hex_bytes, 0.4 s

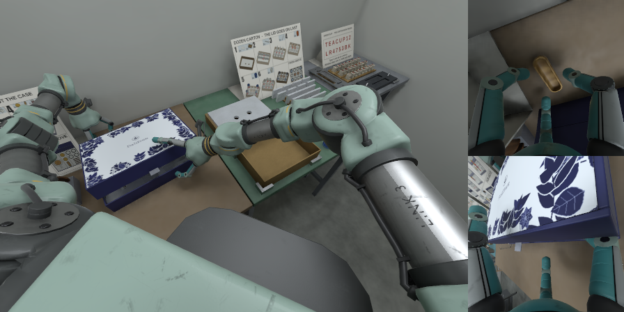R -192 512 379, -78 60 16, 58 80 -13, 116, tips 0 -99 138, 40 28 147, -44 26 147. L -554 569 528, -2 100 2, 71 0 70, 62, tips 0 39 147, 33 -19 146, -34 -19 147. Base. Head 22 52. Camera 606, 0 80 61, 100 0 0

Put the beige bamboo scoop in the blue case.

8008008008008008002F08008008008008008008008008007F07FC8BB7F47E37F890C800800800800800800800800800800800800800800
